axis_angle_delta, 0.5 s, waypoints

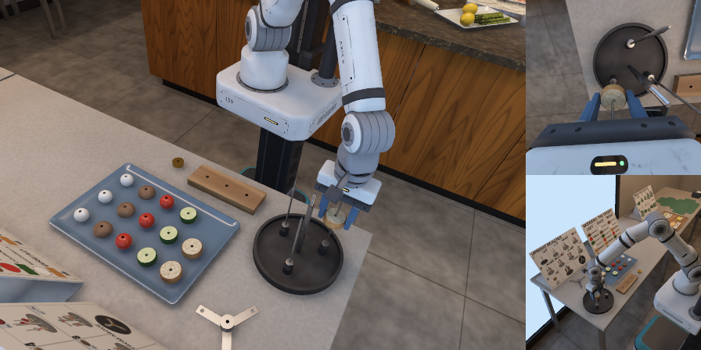R 420 435 135, 0 0 -100, 10 -99 0, 47. Base. Camera 931 534 708, -63 -35 -70, -57 82 10

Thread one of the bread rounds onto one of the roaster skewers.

position: 0.0 0.0 0.0; rotation: 0.76 -0.61 -0.21 0.1; gripper: 5.8
base: 0.0 0.0 0.0
